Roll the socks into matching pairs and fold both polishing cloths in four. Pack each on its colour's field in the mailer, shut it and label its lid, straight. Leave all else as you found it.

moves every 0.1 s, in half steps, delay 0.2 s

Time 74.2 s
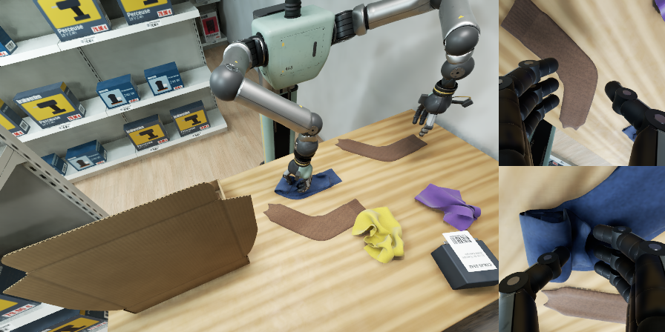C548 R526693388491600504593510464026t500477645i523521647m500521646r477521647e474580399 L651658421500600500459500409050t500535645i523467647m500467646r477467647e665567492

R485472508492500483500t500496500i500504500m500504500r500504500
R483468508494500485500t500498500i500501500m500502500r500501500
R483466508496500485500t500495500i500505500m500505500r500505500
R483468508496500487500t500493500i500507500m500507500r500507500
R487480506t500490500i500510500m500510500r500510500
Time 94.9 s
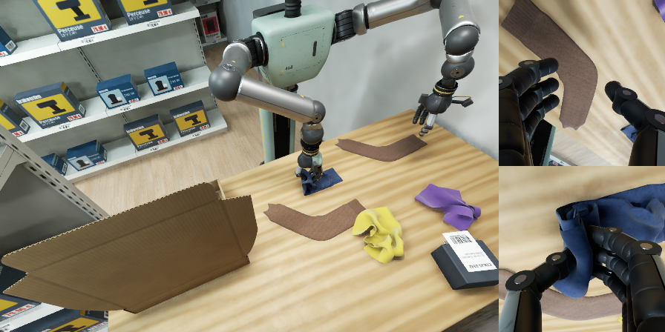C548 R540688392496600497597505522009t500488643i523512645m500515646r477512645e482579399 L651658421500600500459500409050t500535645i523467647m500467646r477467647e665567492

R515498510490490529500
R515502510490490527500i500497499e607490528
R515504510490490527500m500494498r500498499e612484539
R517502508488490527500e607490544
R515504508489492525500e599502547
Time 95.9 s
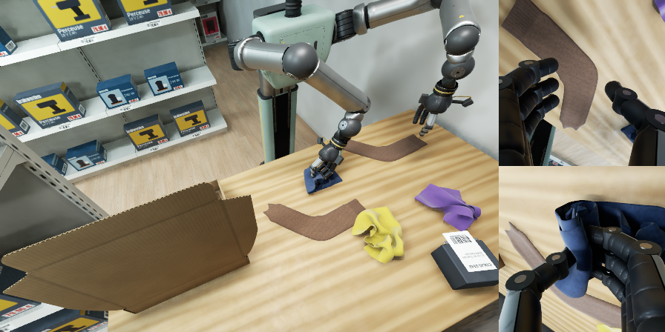C548 R548690396451584476577555532009t500488643i523511645m500514646r477511645e532579416 L651658421500600500459500409050t500535645i523467647m500467646r477467647e665567491

R509508507497496508500t500505499i500499500m500496499r500499500
R509508507500498498500t500499501i500502501m500499500r500503501
R509506507501500494500t500492501i500508501m500505500r500508501
R511504508503500494500t500496501i500504501m500501500r500504501
R513502508505500493500t500492501i500506501m500504500r500506501
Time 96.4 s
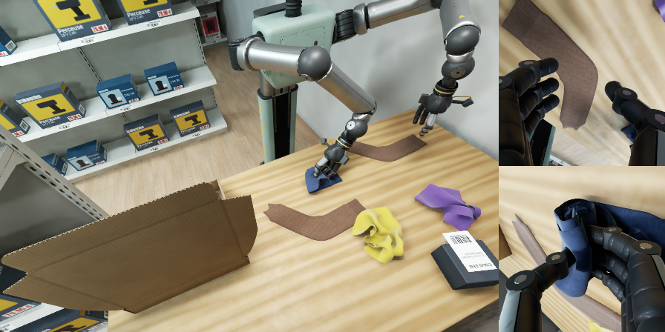C548 R552692397445579472572561533011t500486644i523512646m500515647r477512646e539584421 L651658421500600500459500409050t500535645i523467647m500467646r477467647e665567491

R515500510506500489500t500496500i500502500m500501500r500502500
R515498510506500485500t500495500i500504500m500504500r500505500
R515500510509498481500t500499500i500501500m500501500r500501500
R515498510511498479500t500497500i500504500m500504500r500504500
R513496510511500479500t500499500i500502500m500502500r500502500
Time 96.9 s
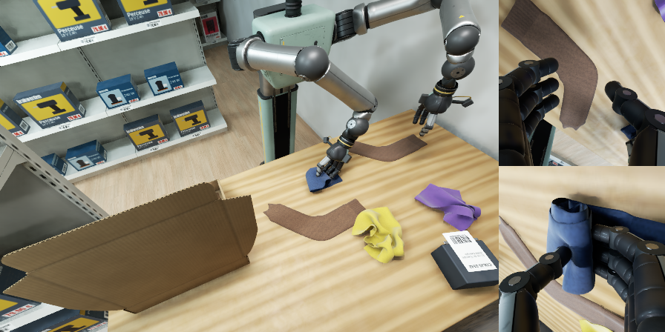C548 R556693399452584475576554536022t500479645i523519647m500519647r477518647e536582419 L651658421500600500459500409050t500535645i523467647m500467646r477467647e665567491

R511496508511500479500t500495500i500505500m500505500r500505500
R509498507511500479500t500499500i500501500m500501500r500501500
R505498505511500477500t500496500i500504500m500504500r500504500
R501496504509500477500t500499500i500501500m500501500r500501500e447488473
R498492502511500479500t500496500i500504500m500504500r500504500
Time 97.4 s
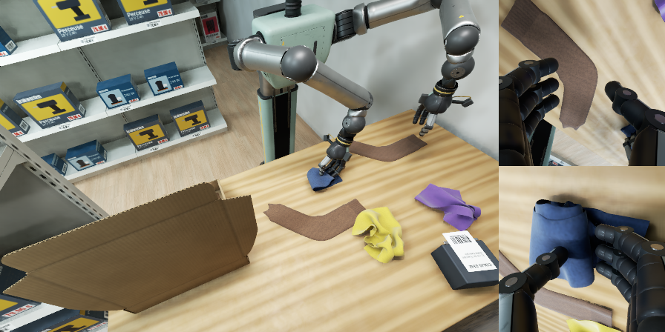C548 R560693401469594484585535541030t500475645i523523647m500523647r477523647e525578412 L651658421500600500459500409050t500535645i523467647m500467646r477467647e665567491

R496488499511500479500t500499500i500501500m500501500r500501500
R492484499511500479500t500496500i500504500m500504500r500504500
R488480500511500479500t500499500i500501500m500501500r500501500
R488476498509498481500t500496500i500504500m500504500r500504500
R486474496509498481500t500499500i500501500m500501500r500501500
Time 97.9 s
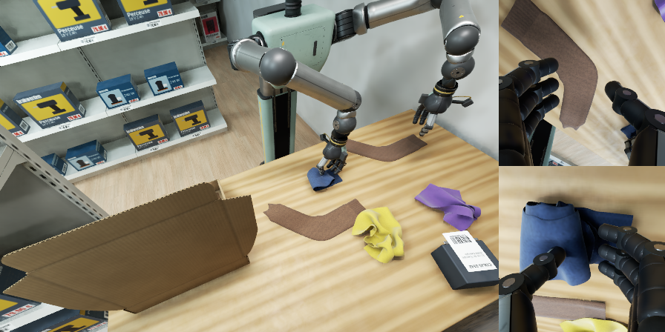C548 R561691401489599493589513543036t500473645i523526647m500526647r477526647e509575405 L651658421500600500459500409050t500535645i523467647m500467646r477467647e665567491

R484472496508500483500t500496500i500504500m500504500r500504500
R482472496508500485500t500499500i500501500m500501500r500501500
R484472496508500487500t500496500i500504500m500504500r500504500
R487474494506500489500t500494500i500505500m500505500r500505500e458488501
R492484497503500492500
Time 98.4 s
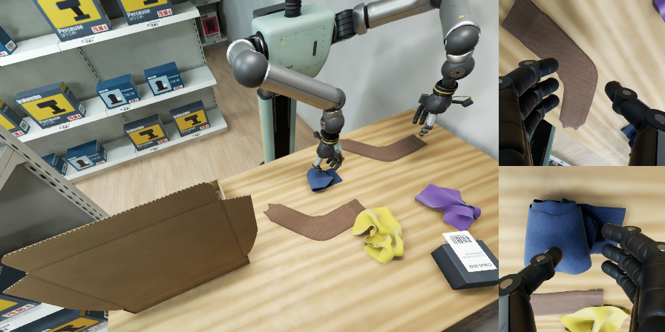C548 R557683400507600501590494544043t500469645i523530647m500530647r477530647e487572401 L651658421500600500459500409050t500535645i523467647m500467646r477467647e665567492

hold
hold
hold
R498498502
hold
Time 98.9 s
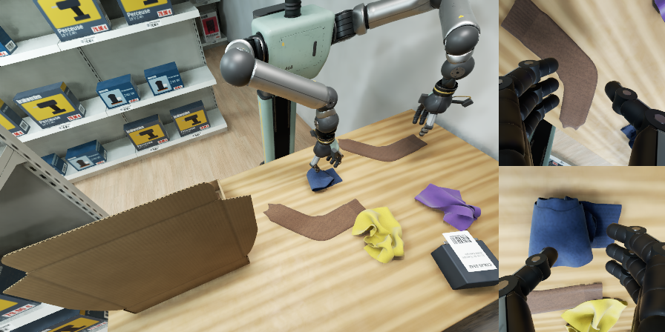C548 R556680400511599503589489544053t500464645i523534647m500534647r477534647e484571401 L651658421500600500459500409050t500535645i523467647m500467646r477467647e665567492

R496498501
R494498501
hold
hold
hold
R486506496503502496500t500499500i500502500m500501500r500501500
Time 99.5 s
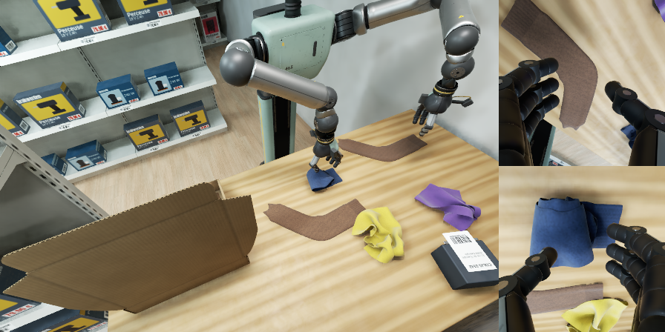C548 R556680400511599503589489544053t500464645i523534647m500534647r477534647e483571401 L651658421500600500459500409050t500535645i523467647m500467646r477467647e665567492

R475512491503504494500
R467514488503506492500t500498500i500502500m500503500r500503500
R463516487503508492500m500501500r500502500
R465518487503508490500t500497500i500503500m500503500r500503500
R469520490503508490500t500499500i500501500m500501500r500501500
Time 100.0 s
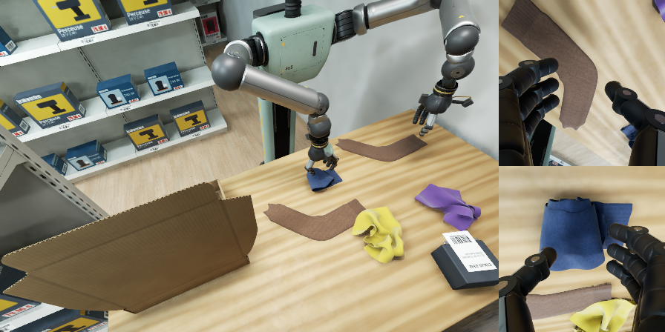C548 R551683397515599505590484540055t500463645i523536647m500536647r477536647e477573401 L651658421500600500459500409050t500535645i523467647m500467646r477467647e665567492

R473520492503508490500t500496500i500504500m500504500r500503500
R478520495505508491500t500498500i500501500m500501500r500501500
R488518496506506489500t500497500i500503500m500503500r500503500
R494518497504504486500
R498516502504502486500
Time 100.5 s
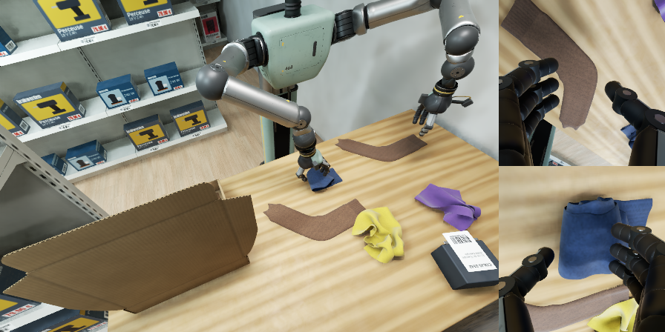C548 R544688395525597507591475533061t500460645i523539647m500538647r477538647e464579401 L651658421500600500459500409050t500535645i523467647m500467646r477467647e665567492

R498514502504500488500
R498514502504500488500e473532503
R496514499504500488500e471536504
R498512500503500490500
R500510500503500490500t500502500i500498500m500498500r500498500
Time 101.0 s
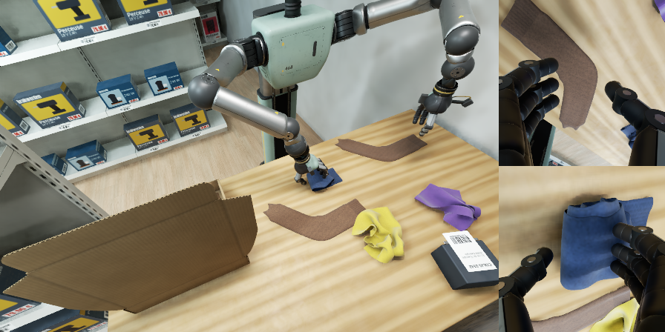C548 R544694395537592511587462530064t500459645i523540647m500540647r477540647e454588402 L651658421500600500459500409050t500535645i523467647m500467646r477467647e665567492

R502504502503498492500i500499500m500499500r500499500
R503502504503500492500t500505500i500497500m500497500r500497500
R505502505503500490500t500509499i500495500m500495500r500495500
R507504507503500490500
R507504505504500488500t500510498i500493499m500493499r500493499
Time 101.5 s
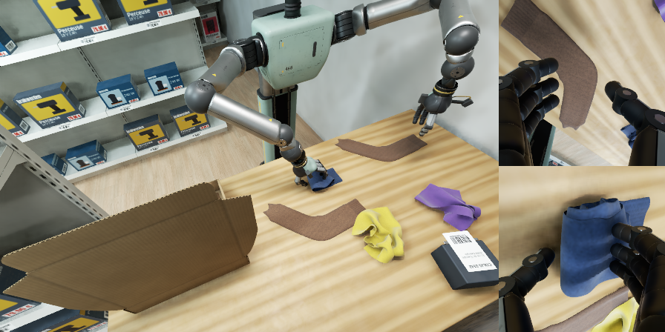C548 R545695395543589513584455530059t500462645i523539647m500538647r477538647e451591402 L651658421500600500459500409050t500535645i523467647m500467646r477467647e664567492

R505502505504500486500t500510498i500492499m500492499r500492499
R503502504504500484500t500509498i500493499m500493499r500493499
R506502503506500483500t500508499i500493500m500493500r500493500
R504502503506500483500t500507499i500494499m500494499r500494499
R502502502506500483500t500506500i500495500m500495500r500495500
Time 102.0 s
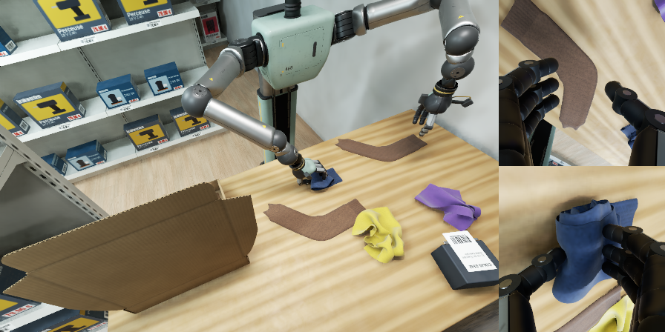C548 R547696396553583517578444528037t500474643i523529646m500529646r477529646e447595404 L651658421500600500459500409050t500535645i523467647m500467646r477467647e664567492

R502502502506500485500t500506499i500495499m500495499r500495499
R502502502504500484500i500495500m500495500r500495500
R502500502504498484500t500505500i500495500m500495500r500495500
R500500502504500486500t500504500i500496500m500495500
R500498502504500488500t500505500i500496500r500496500
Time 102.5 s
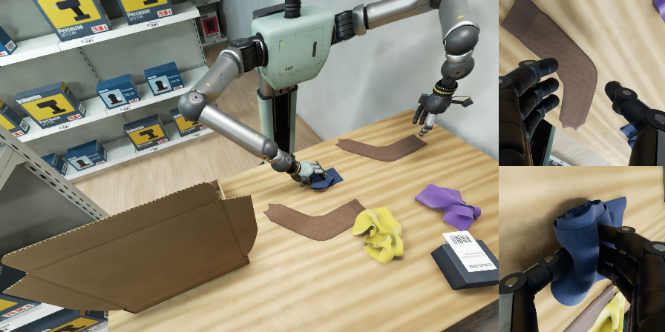C548 R548697396565573521569432525023t500481642i523522645m500522646r477522645e442601406 L651658421500600500459500409050t500535645i523467647m500467646r477467647e664567492

R500500502504500488500t500505499i500496499m500495499r500496499
Rt500505499i500495499m500495499r500496499
Rt500505499m500495499r500496499
R500498502m500495499
Ri500496500m500495499r500497500
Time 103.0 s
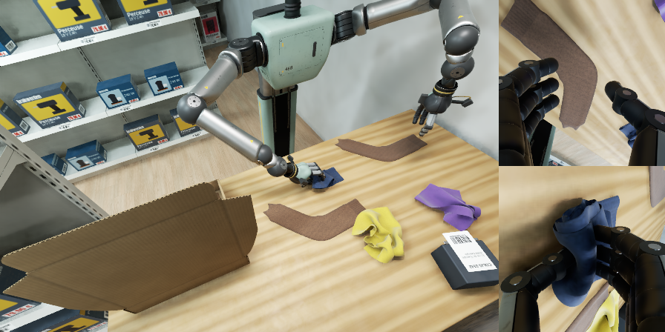C548 R548696396571567523562425523015t500486642i523517645m500518646r477516645e439604408 L651658421500600500459500409050t500535645i523467647m500467646r477467647e664567492

Rt500504499r500497500
Rt500505499m500495499
Ri500496499m500494499r500496499
hold
R502498502t500506498
R504500503i500496499m500494498r500496499
hold
Rm500493498
hold
Rt500506498
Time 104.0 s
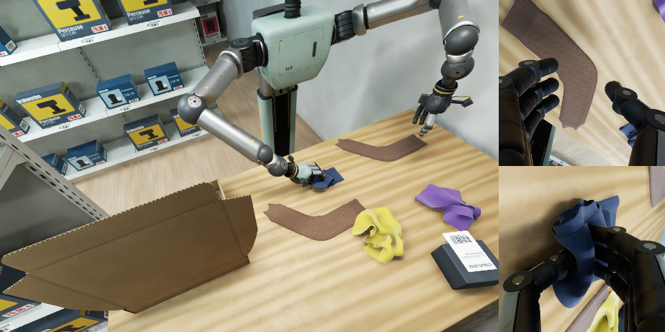C548 R549697396571567523563425523013t500486643i523515646m500517647r477514646e440604408 L651658421500600500459500409050t500535645i523467647m500467646r477467647e664567492

R500496502499500504500
R502492502497500510500
R502488502494500515500e520476488
R501488504493500519500i500496499e526470485
R503488504493498521500e532470484
R505486505493498521500t500507498e534470484 Le497500494
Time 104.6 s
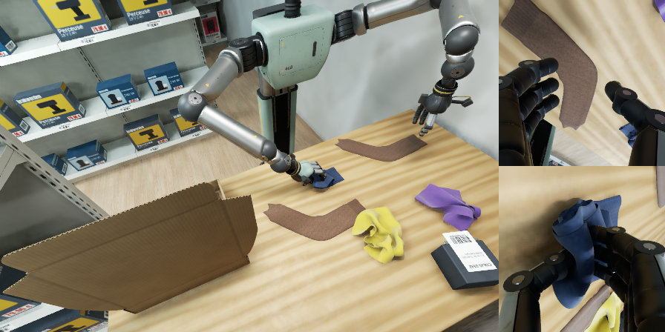C548 R549695396564574520570433525013t500486643i523515646m500517646r477514646e443599406 L651658421500600500459500409050t500535645i523467647m500467646r477467647e665567491

R507482507491500523500r500497499
R507486507491500525500
R509484507491498525500m500493498
R509486505491500525500r500496499
R511486506490500527500
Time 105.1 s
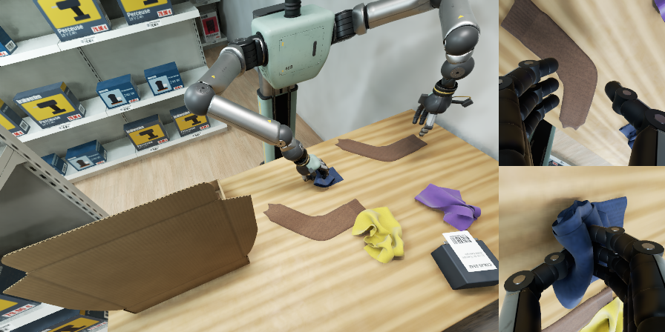C548 R551692397546588515582452530013t500486644i523514646m500517646r477514645e453591402 L651658421500600500459500409050t500535645i523467647m500467646r477467647e664567491

R513486508490500529500i500496499
R513488508488500529500t500508497
R517486508488498529500e592464494
R519484511488498529500e599460501
R521486513488500529500e602470505
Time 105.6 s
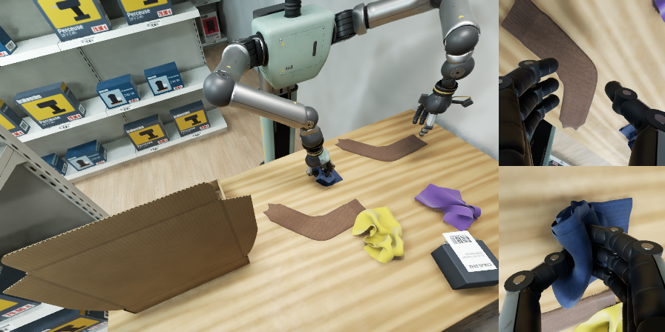C548 R553689398524597507591475534013t500486644i523513646m500516646r477512645e468584399 L651658421500600500459500409050t500535645i523467647m500467646r477467647e664567491

R521490511488500529500m500493498e605478512
R523490509490500529500e605486516
R523494511490500529500e606494522
R523496513488500527500e603496528
R521498511488498527500e599500533
